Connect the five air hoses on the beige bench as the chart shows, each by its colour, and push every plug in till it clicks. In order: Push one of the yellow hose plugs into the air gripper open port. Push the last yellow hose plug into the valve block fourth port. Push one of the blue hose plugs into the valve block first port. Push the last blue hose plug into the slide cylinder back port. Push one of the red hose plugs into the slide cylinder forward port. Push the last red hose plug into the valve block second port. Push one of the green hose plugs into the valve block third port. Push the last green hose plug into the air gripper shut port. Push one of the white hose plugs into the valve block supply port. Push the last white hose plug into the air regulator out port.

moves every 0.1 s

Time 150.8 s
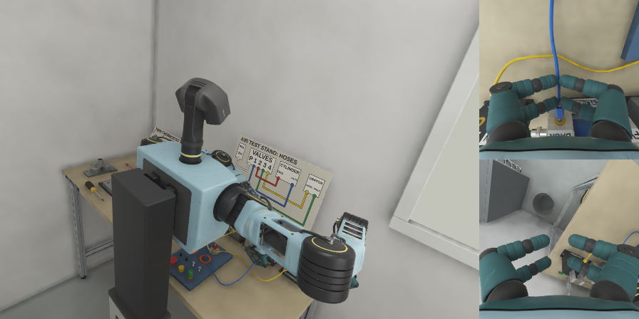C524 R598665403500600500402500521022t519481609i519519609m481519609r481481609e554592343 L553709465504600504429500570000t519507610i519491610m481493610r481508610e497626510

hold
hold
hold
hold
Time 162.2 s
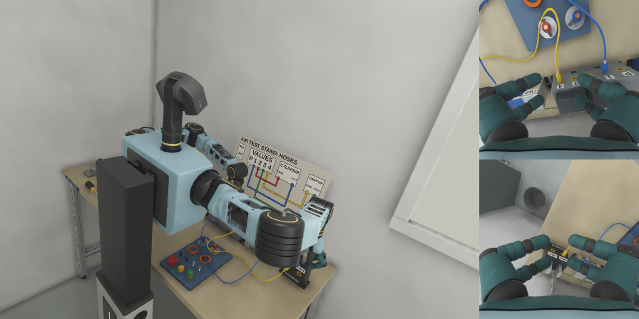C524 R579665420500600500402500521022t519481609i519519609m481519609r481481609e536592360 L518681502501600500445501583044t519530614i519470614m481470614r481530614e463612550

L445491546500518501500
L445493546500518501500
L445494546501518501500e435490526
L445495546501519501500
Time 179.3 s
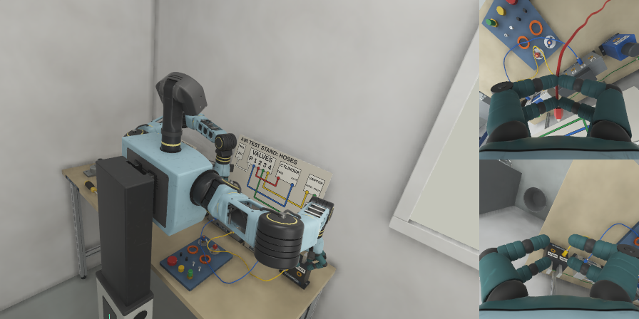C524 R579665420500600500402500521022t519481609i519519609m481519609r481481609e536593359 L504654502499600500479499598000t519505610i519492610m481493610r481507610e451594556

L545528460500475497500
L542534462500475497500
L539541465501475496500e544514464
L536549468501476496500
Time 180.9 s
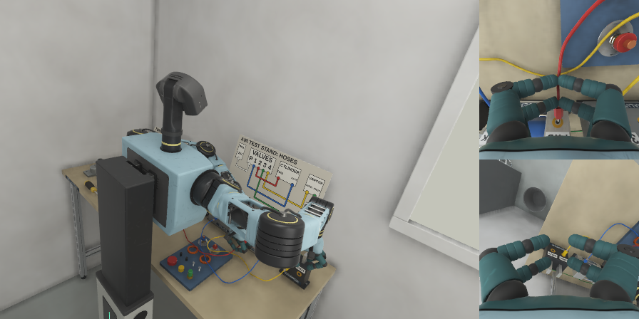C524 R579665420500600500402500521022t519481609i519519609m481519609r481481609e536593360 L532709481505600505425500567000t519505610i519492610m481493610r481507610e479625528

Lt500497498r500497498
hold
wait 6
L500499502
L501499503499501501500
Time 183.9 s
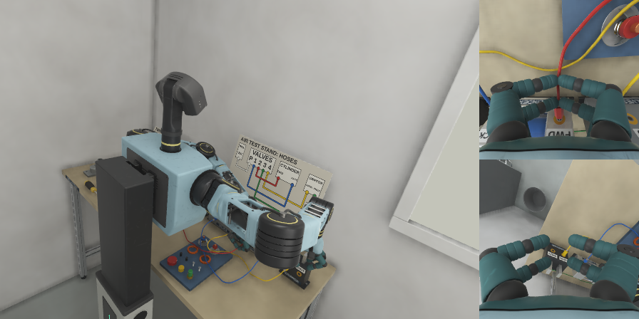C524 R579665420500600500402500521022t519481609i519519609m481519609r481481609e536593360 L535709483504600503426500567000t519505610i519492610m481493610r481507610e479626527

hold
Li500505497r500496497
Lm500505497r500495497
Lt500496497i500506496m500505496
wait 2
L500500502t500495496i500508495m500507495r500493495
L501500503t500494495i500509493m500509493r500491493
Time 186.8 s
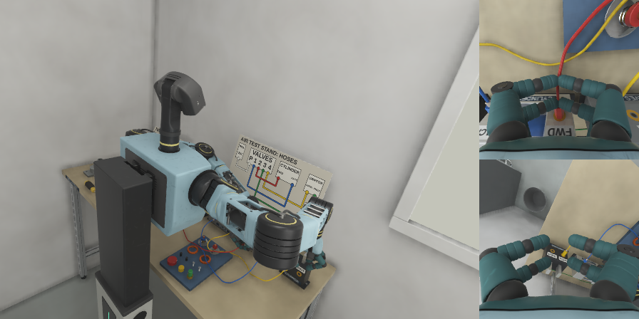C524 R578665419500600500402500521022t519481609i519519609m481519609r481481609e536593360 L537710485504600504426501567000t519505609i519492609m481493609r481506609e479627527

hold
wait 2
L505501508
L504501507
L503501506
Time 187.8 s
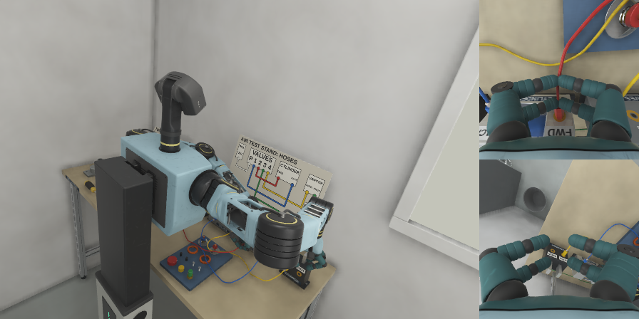C524 R579665420500600500402500521022t519481609i519519609m481519609r481481609e536593360 L537710485504600504426501567000t519505609i519492609m481494609r481506609e479627527

L498500500
L497500499
L497500498i500509494
L497500498
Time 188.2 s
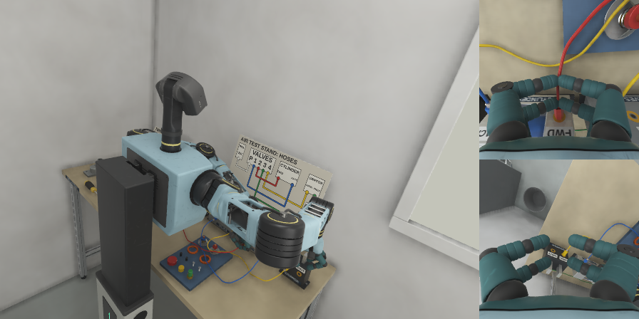C524 R579665420500600500402500521022t519481609i519519609m481519609r481481609e536593360 L536710485504600504426501567000t519505609i519492609m481493609r481506609e479627527

L497500498
Lt500495497i500507496m500506496r500494496
Lt500496497i500506496m500505496r500495497
Lt500495497i500507496m500506496
Lt500495496i500508495m500507495r500493496
Lr500493495
Lt500499497i500503496m500503496r500498497
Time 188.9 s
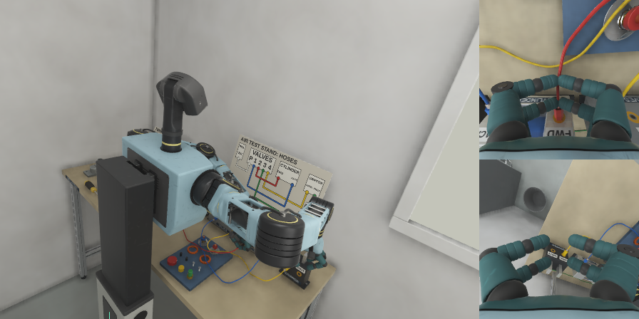C524 R579665420500600500402500521022t519481609i519519609m481519609r481481609e536593359 L536710485504600503426500567000t519505610i519492610m481493609r481506609e478627527

Lt500507499i500495498m500494499r500506499
Lt500510499i500489500m500489500r500512500
Lt500513501i500489501m500488501r500512501
Lt500508501r500509501
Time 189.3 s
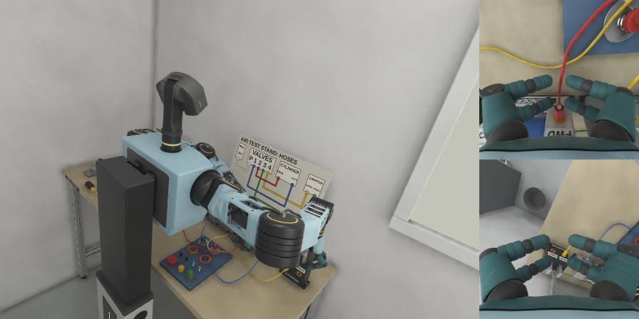C524 R579665420500600500402500521022t519481609i519519609m481519609r481481609e535593359 L536710484504600503426500567018t519517609i519483609m481483609r481517609e478627527

Lm500496500r500504500
Lt500501500i500499500r500501500
hold
hold
hold
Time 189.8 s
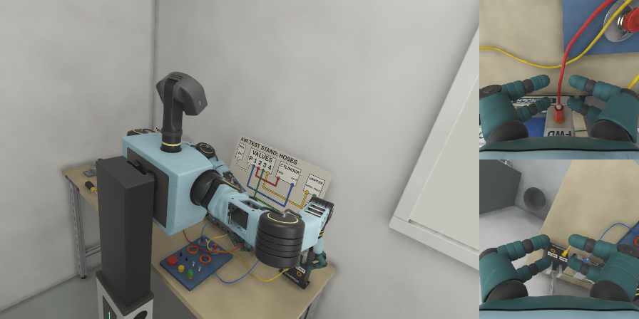C524 R579665420500600500402500521022t519481609i519519609m481519609r481481609e536593359 L536710484504600503426500567022t519519609i519481610m481481609r481519609e478627527

L498489500
L498478500
L493462503499497500500
L487452506498495501500e493474521
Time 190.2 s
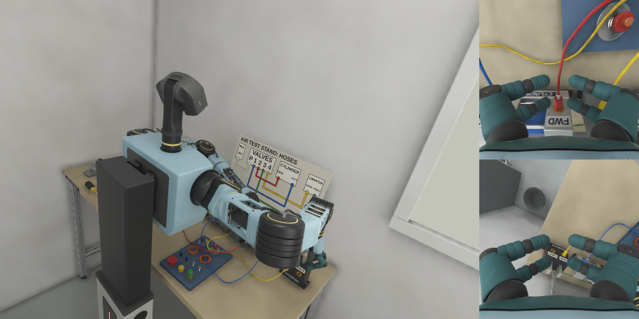C524 R579665420500600500402500521022t519481609i519519609m481519609r481481609e536593359 L535703484504600503425501566022t519519609i519481609m481481609r481519609e478624529

L475452512497491502500
L465459518497488503500
L458472524497484503500
L454485527498480502500
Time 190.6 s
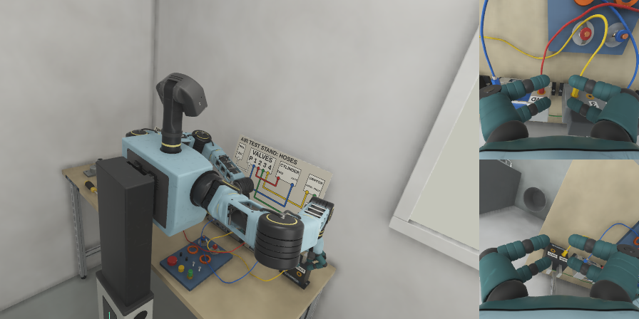C524 R579665420500600500402500521022t519481609i519519609m481519609r481481609e535593359 L526691490502600500417501556022t519519609i519481609m481481609r481519609e473617540

L452494530499477501500e465490536
L450499532500476501500
L449501533500476501500
L448501534499476501500
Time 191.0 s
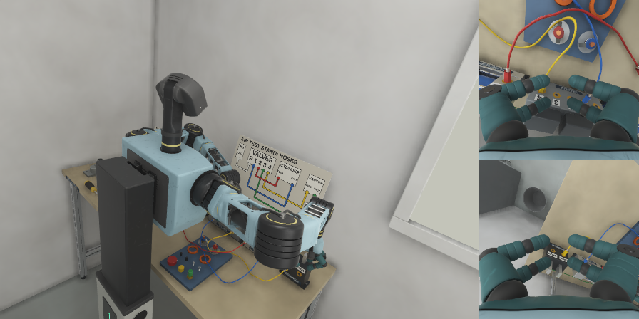C524 R579665420500600500402500521022t519481609i519519609m481519609r481481609e535593359 L511691500502600500406502535022t519519609i519481609m481481609r481519609e461614552

L448500534499476501500
L447500533499475501500e449494526
L446502531500475502500
L444506529500476502500
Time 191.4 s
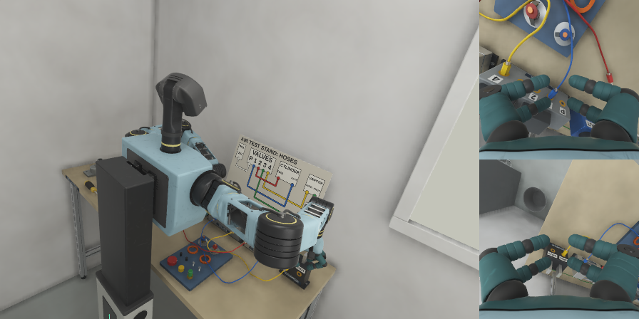C524 R579665420500600500402500521022t519481609i519519609m481519609r481481609e535593359 L496691511502600500400502510022t519519609i519481609m481481609r481519609e445612561

L443512526500476501500
L442519522500477501500
L443527518500477501500
L445533512500477501500
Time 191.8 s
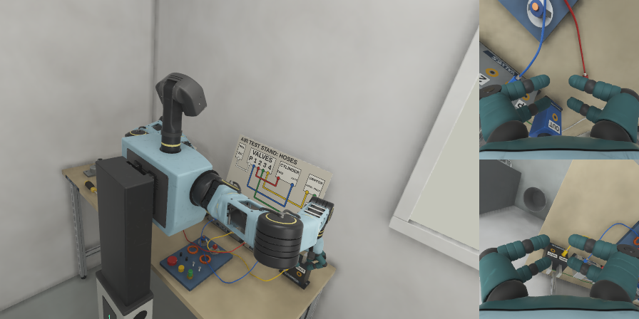C524 R579665420500600500402500521022t519481609i519519609m481519609r481481609e535593359 L479697518501600500401501485022t519519609i519481609m481481609r481519609e428614566

L453540504500478501500e464519500
L461545496500481501500
L471543491500485501500
L480537490500490500500
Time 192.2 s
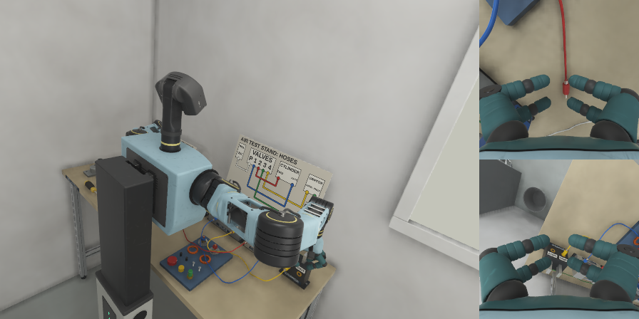C524 R579665420500600500402500521022t519481609i519519609m481519609r481481609e536593360 L468710518500600500406500466022t519519609i519481609m481481609r481519609e418621566

L488524492
L493513495
L496505498500499500500
hold
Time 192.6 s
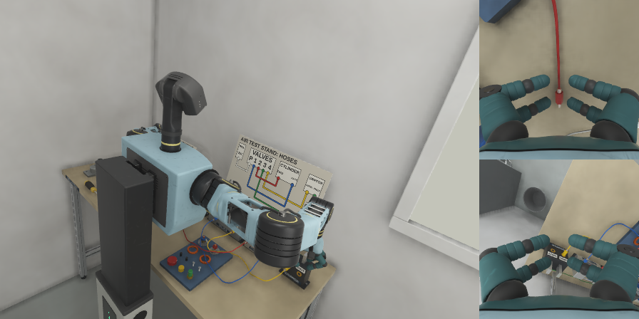C524 R579665420500600500402500521022t519481609i519519609m481519609r481481609e536593360 L465715517501600500407501463022t519519609i519481609m481481609r481519609e418625565

hold
hold
L499505500
L499510500
L498514500
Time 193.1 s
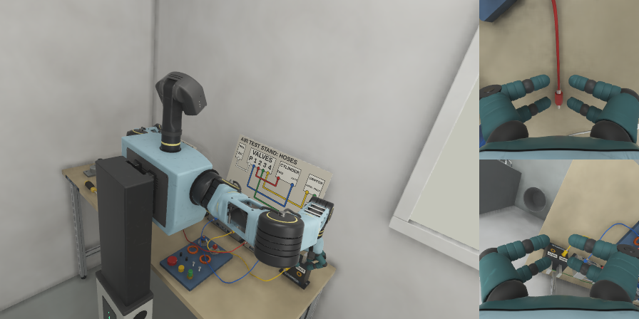C524 R579665420500600500402500521022t519481609i519519609m481519609r481481609e536593360 L465716517500600500407500463022t519519609i519481609m481481609r481519609e418626565

L498516500
L498517500
L499516499
L499512499
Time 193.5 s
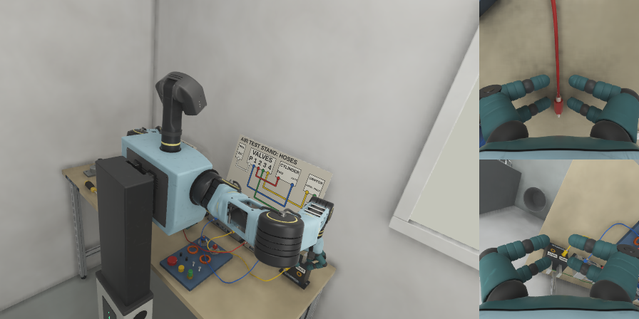C524 R579665420500600500402500521022t519481609i519519609m481519609r481481609e536593360 L465721517500600500407500462022t519519609i519481609m481481609r481519609e419628564

hold
hold
hold
Lt500495500i500505500m500505500r500495500
hold
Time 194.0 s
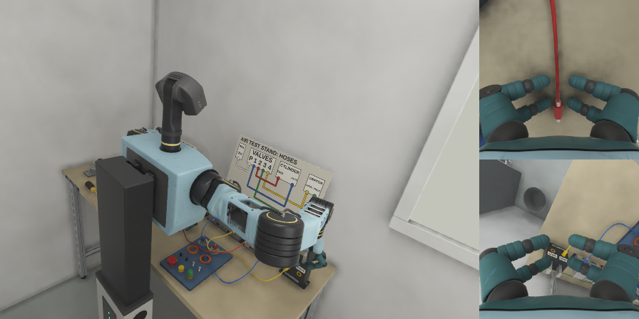C524 R579665420500600500402500521022t519481609i519519609m481519609r481481609e536593360 L465722517500600500407500463020t519518609i519482609m481482609r481518609e419629564

Lt500495500i500505500m500505500r500495500
Lt500495500i500505500m500505500r500495500
Lt500495500i500505500m500505500r500495500
Lt500495500i500505500m500505500r500495500
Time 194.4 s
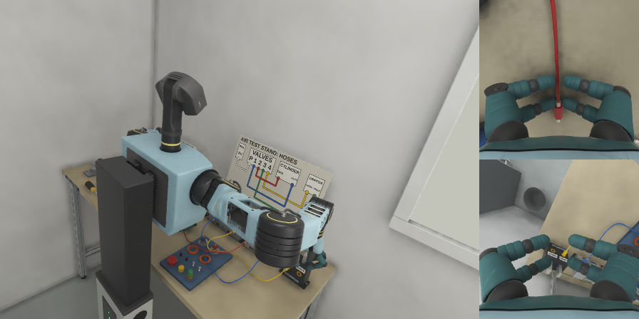C524 R579665420500600500402500521022t519481609i519519609m481519609r481481609e536593360 L465723517500600500407500463007t519511609i519488609m481488609r481512609e419629564

Lt500495500i500505500m500505500r500495500
Lt500495500i500505500m500505500r500495500
Lt500495500i500505500m500505500r500495500
Lt500495500i500505500m500505500r500495500
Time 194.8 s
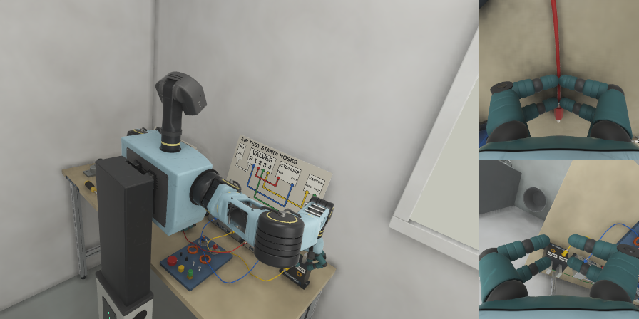C524 R579665420500600500402500521022t519481609i519519609m481519609r481481609e536593360 L465722517500600500407500463000t519507610i519492610m481492610r481508610e419629564

L499499500t500499499i500502499m500502499r500498499
L499496501t500497497i500505496m500505496r500495496
L499492501t500496496i500506495m500506495r500494495e500493502
L498488500t500496497i500506496m500506496r500494496
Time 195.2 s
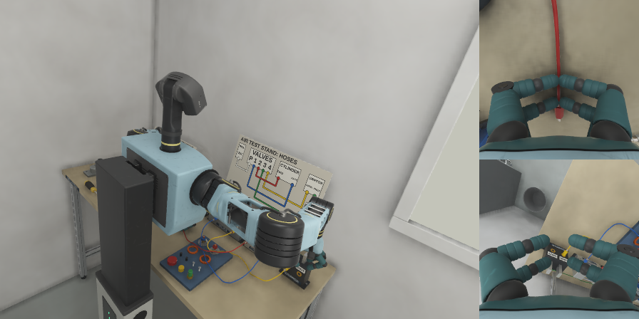C524 R579665420500600500402500521022t519481609i519519609m481519609r481481609e536593360 L465721517500600500407500462000t519506610i519492610m481492610r481508610e419629564

L498487499t500497498i500504497m500504497r500496497
L498487499
L499487500
L499487500
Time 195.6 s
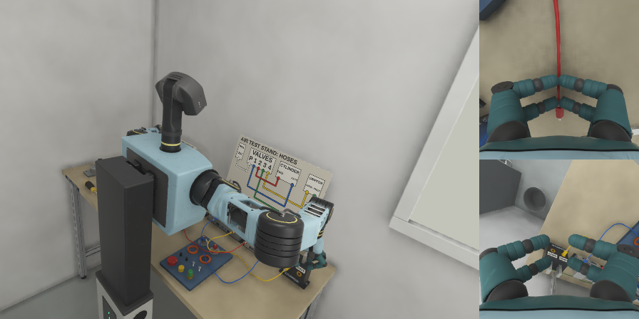C524 R579665420500600500402500521022t519481609i519519609m481519609r481481609e536593360 L465717517500600500407500463000t519506610i519492610m481492610r481508610e418626565

L499489500
hold
hold
hold
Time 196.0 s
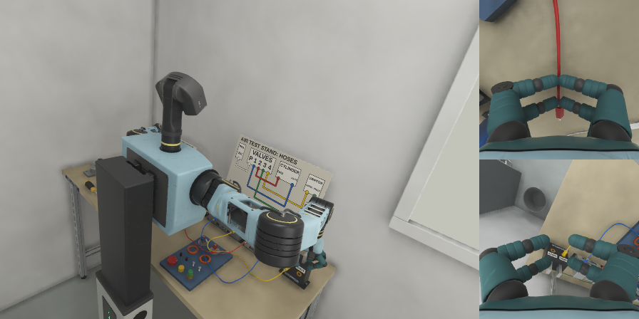C524 R579665420500600500402500521022t519481609i519519609m481519609r481481609e536593360 L465715517500600500407500463000t519506610i519492610m481492610r481508610e418625565

hold
L501490501500502500500
L505479503500504500500
L511464505500508500500
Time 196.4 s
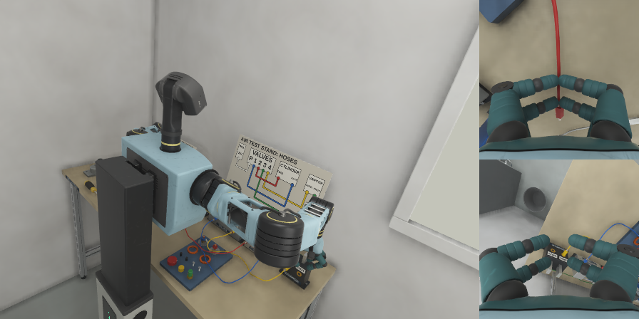C524 R579665420500600500402500521022t519481609i519519609m481519609r481481609e536593360 L466711517500600500406500465000t519506610i519492610m481492610r481508610e417624565

L517453506500512500500e505471504
L521451504500516500500
L525454501500520500500
L527460497500523500500t500496498i500505497m500505497r500495497
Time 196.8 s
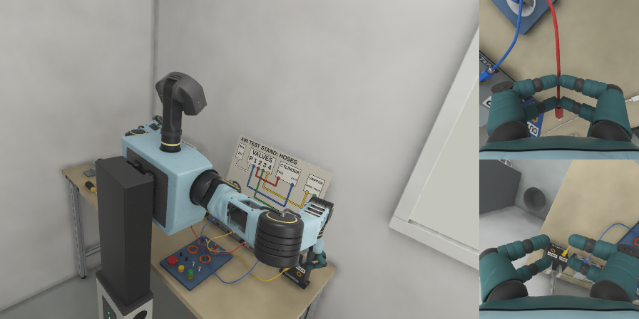C524 R579665420500600500402500521022t519481609i519519609m481519609r481481609e536593360 L473697518501600500402501481000t519506610i519492610m481492610r481508610e419615566

L530464495500524500500
L532469492500524500500t500496497i500506496m500506496r500494496
L532473490500524500500
L531479489500524500500t500497498i500505497m500505497r500495497
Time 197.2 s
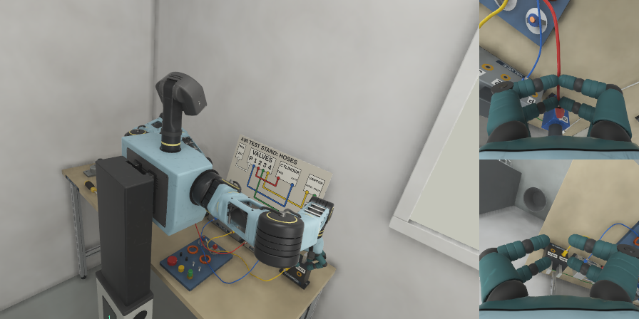C524 R579665420500600500402500521022t519481609i519519609m481519609r481481609e536593360 L483688516500600500400500506000t519506610i519492610m481492610r481508610e428610566

L528485488500525500500m500504497r500496497
L525492487501524499500e531493493
L522498487502524498500
L521504487502524498500
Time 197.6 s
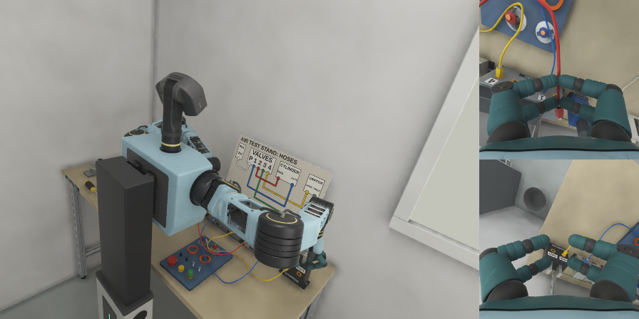C524 R579665420500600500402500521022t519481609i519519609m481519609r481481609e536593359 L491685512501600501405500532000t519506610i519492610m481492610r481508610e438608564

L520508487502524498500
L519512488502524498500
L517515488503524498500
L514519490503524498500
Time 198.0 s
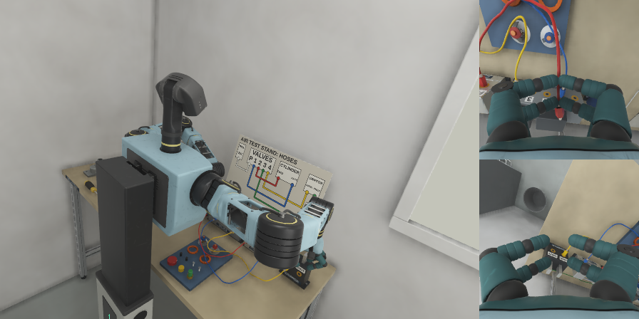C524 R579665420500600500402500521022t519481609i519519609m481519609r481481609e536593359 L497689508503600503416501555000t519506610i519492610m481492610r481508610e446609561

L511524493502522498500r500495497
L508537496501516499500m500505497e517517491
L506548499t500496497
L504550500i500506496m500506496r500494496
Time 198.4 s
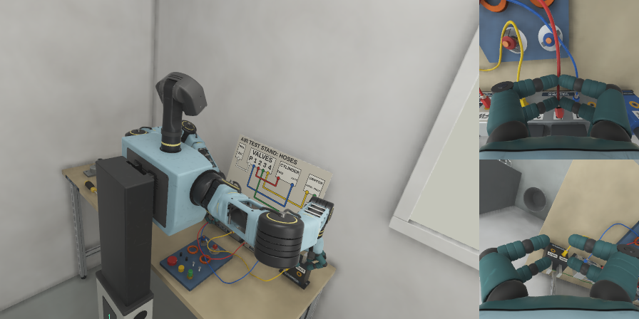C524 R579665420500600500402500521022t519481609i519519609m481519609r481481609e536593359 L501700507504600504427500568000t519506610i519492610m481492610r481507610e452614558

L502543500
L500528500
L499515500
hold
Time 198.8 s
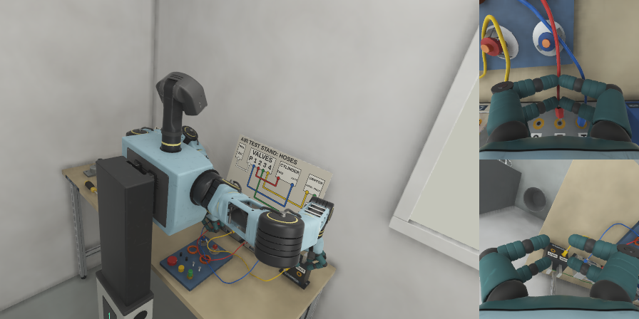C524 R579665420500600500402500521022t519481609i519519609m481519609r481481609e536593359 L501709507504600504427500569000t519506610i519492610m481492610r481507610e454620556

hold
hold
hold
hold
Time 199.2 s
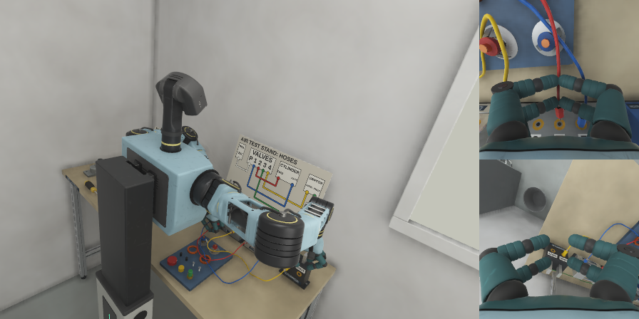C524 R579665420500600500402500521022t519481609i519519609m481519609r481481609e536593359 L501710507504600504427500568000t519506610i519492610m481492610r481507610e454620556

hold
hold
hold
hold
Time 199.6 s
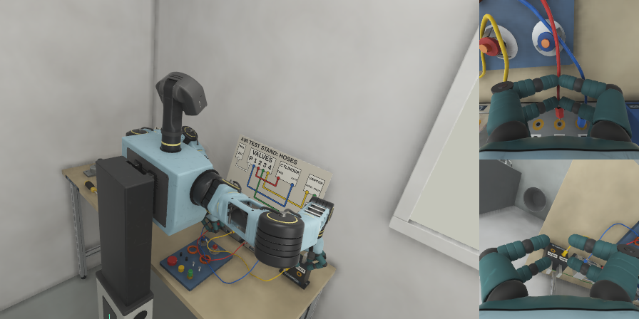C524 R579665420500600500402500521022t519481609i519519609m481519609r481481609e536593359 L501710507504600504427501568000t519506610i519492610m481492610r481507610e454620556

hold
hold
hold
hold
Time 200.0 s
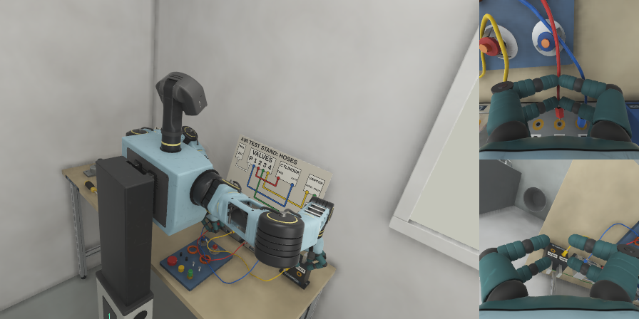C524 R579665420500600500402500521022t519481609i519519609m481519609r481481609e536593359 L501710507504600504427501568000t519506610i519492610m481492610r481507610e454620556

hold
hold
hold
hold
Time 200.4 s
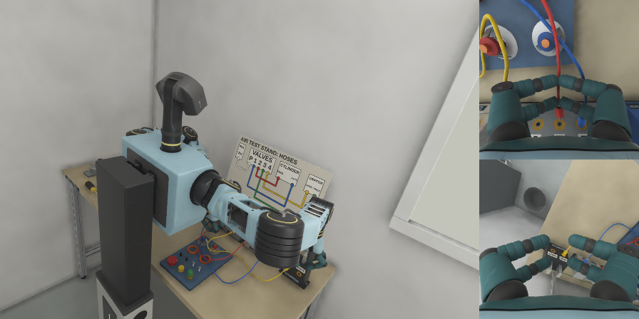C524 R579665420500600500402500521022t519481609i519519609m481519609r481481609e536593359 L501710507504600504427501568000t519506610i519492610m481492610r481507610e454620556

hold
hold
hold
hold
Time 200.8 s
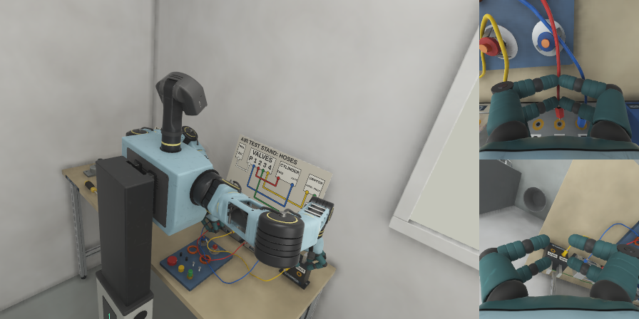C524 R579665420500600500402500521022t519481609i519519609m481519609r481481609e536593359 L501710507504600504427501568000t519506610i519492610m481492610r481507610e454620556

hold
hold
hold
hold
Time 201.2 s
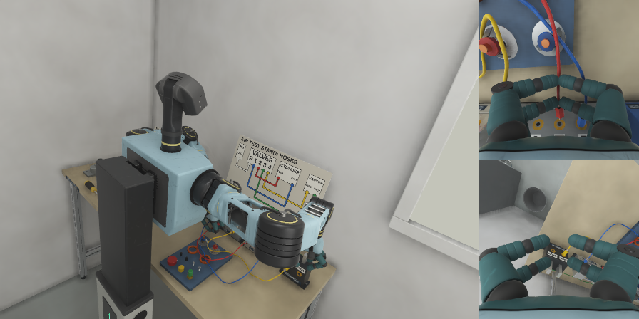C524 R579665420500600500402500521022t519481609i519519609m481519609r481481609e536593359 L501710507504600504427501568000t519506610i519492610m481492610r481507610e454620556

hold
hold
hold
hold
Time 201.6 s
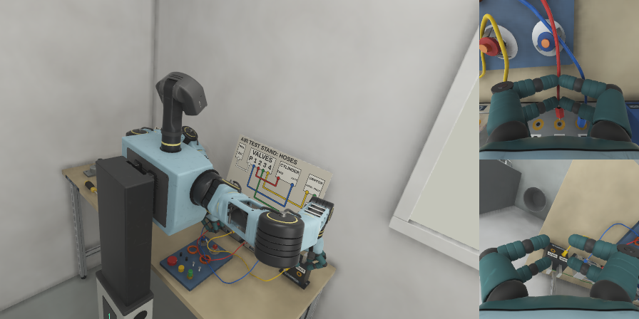C524 R579665420500600500402500521022t519481609i519519609m481519609r481481609e536593359 L501710507504600504427501568000t519506610i519492610m481492610r481507610e454620556

hold
hold
hold
hold
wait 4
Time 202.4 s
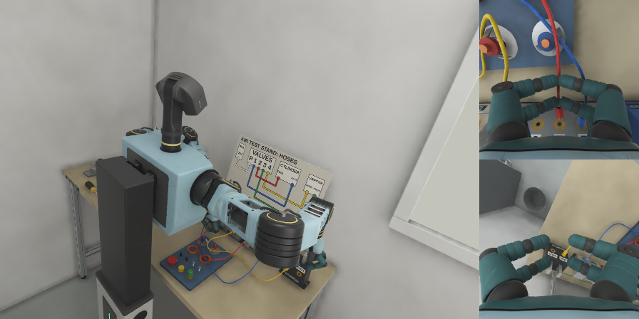C524 R579665420500600500402500521022t519481609i519519609m481519609r481481609e536593359 L501710507504600504427501568000t519506610i519492610m481492610r481507610e454620556

hold
hold
hold
hold
hold
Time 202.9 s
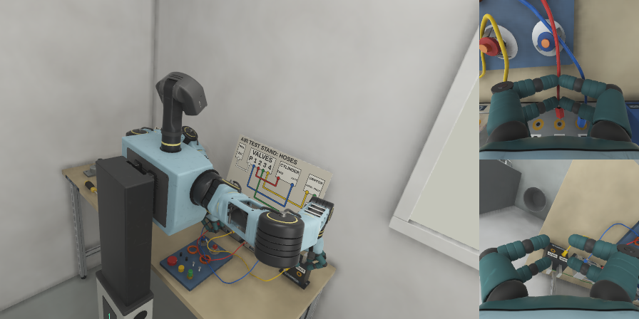C524 R579665420500600500402500521022t519481609i519519609m481519609r481481609e536593359 L501710507504600504427501568000t519506610i519492610m481492610r481507610e454620556

hold
hold
L500500502501501499500
L502499504502503499500
L503499506502503498500
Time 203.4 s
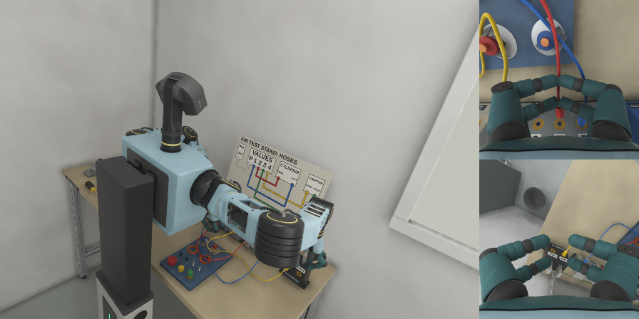C524 R579665420500600500402500521022t519481609i519519609m481519609r481481609e536593359 L501710507505600504428500569000t519506610i519492610m481492610r481507610e454620556

L504499506502504498500
L503499505
hold
hold
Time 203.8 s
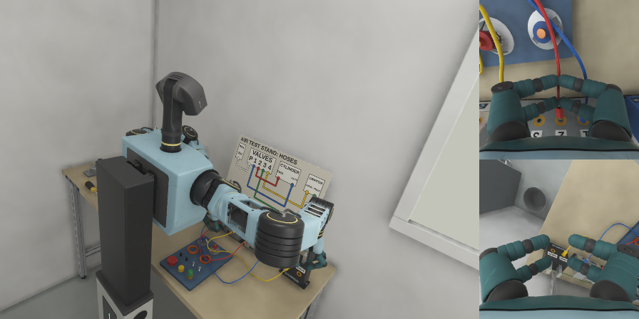C524 R579665420500600500402500521022t519481609i519519609m481519609r481481609e536593359 L503710509506600506430500571000t519506610i519492610m481492610r481507610e454619556

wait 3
L499499500
L500499501
L501499502
L501499503
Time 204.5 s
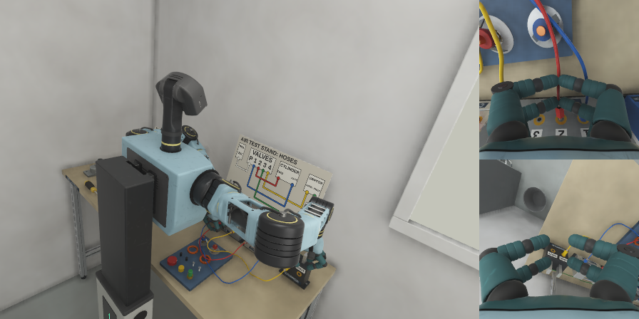C524 R579665420500600500402500521022t519481609i519519609m481519609r481481609e536593359 L503709509507600506430500572000t519506610i519492610m481492610r481507610e454619556

L501499503
L501499503
L501500503
L501500503i500505497m500505497r500495497
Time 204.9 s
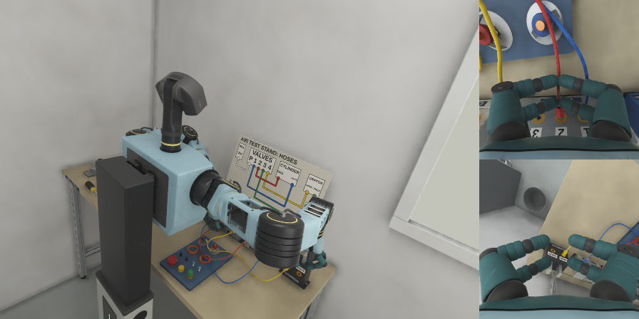C524 R579665420500600500402500521022t519481609i519519609m481519609r481481609e536593359 L504709510507600506430500572000t519506610i519492610m481492610r481507610e454619556

L501500503t500497498
L501499503
Lt500496497i500506496m500506496
Lr500494496
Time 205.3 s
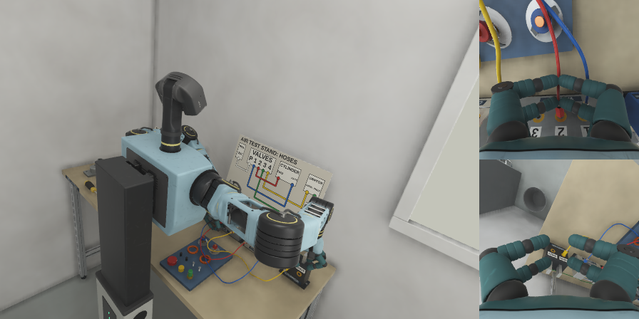C524 R579665420500600500402500521022t519481609i519519609m481519609r481481609e536593360 L505709511507600506430500572000t519506610i519492610m481492610r481507610e454619556

hold
hold
L500500501i500507496
L501500502t500494495i500509493m500509493r500491493
L501500503i500510493
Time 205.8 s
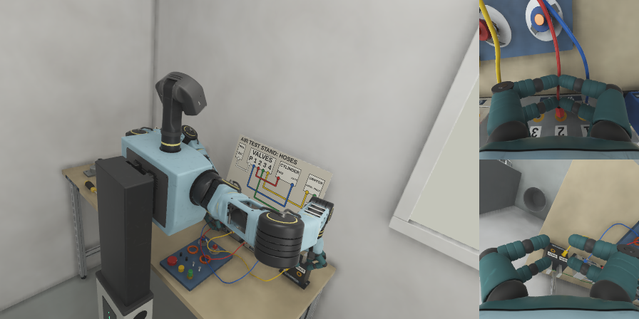C524 R579665420500600500402500521022t519481609i519519609m481519609r481481609e536593360 L505709511507600506430500572000t519506610i519493609m481493610r481507609e454619556

L501500504r500491493
L502500504
L502500504
L503500505
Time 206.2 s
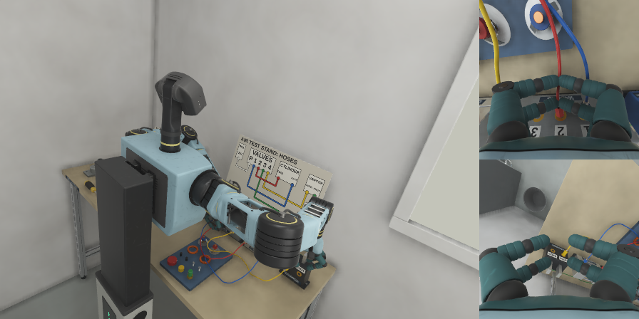C524 R579665420500600500402500521022t519481609i519519609m481519609r481481609e536593360 L505709511507600506430500572000t519506610i519493609m481493609r481506609e454619556

L503500505
L504500506
L504500506
L504500506
